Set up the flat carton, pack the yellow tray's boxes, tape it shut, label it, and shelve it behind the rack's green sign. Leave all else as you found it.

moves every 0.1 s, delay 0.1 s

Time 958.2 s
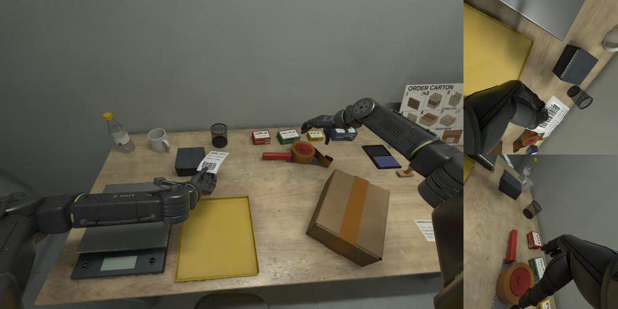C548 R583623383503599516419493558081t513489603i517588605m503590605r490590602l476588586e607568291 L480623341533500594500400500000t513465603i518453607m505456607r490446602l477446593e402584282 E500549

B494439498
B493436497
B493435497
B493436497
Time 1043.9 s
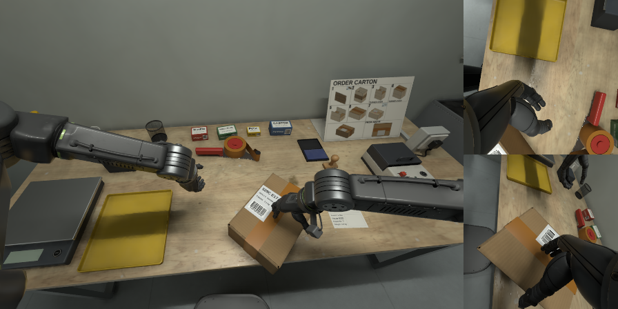C548 R547628299526595481425532558081t513489603i517588605m503590606r490590602l476588586e623561268 L474622339537554575540417540025t512480604i517442605m504441605r489441602l477439592e407544299 E500549

R543488484
R544489484
R542490486
R530493490
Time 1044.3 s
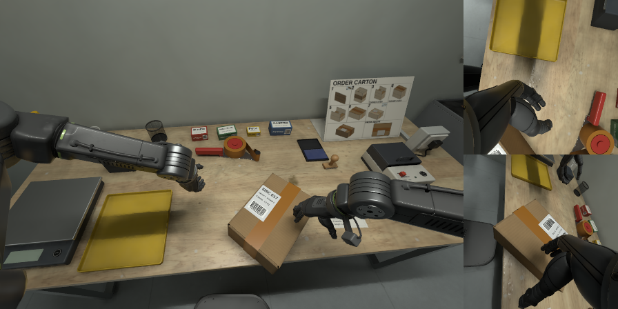C548 R562625295526595481425532558081t513489603i517588605m503590606r490590602l476588586e630556250 L474622339537554575540417540025t512480604i517442605m504441605r489441602l477439592e407544299 E500549

hold
hold
hold
hold
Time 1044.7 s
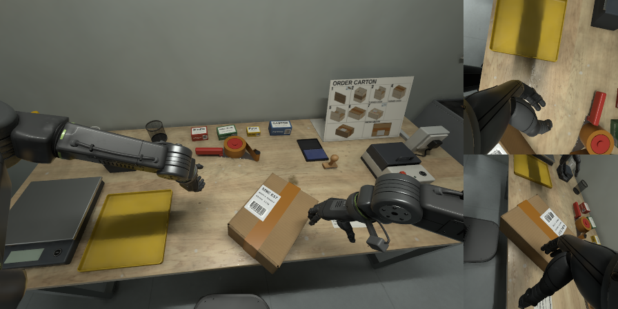C548 R568623293526595481425532558081t513489603i517588605m503590606r490590602l476588586e631555245 L474622339537554576540417540025t512480604i517442605m504441605r489441602l477439592e407544299 E500549

hold
hold
hold
E496499
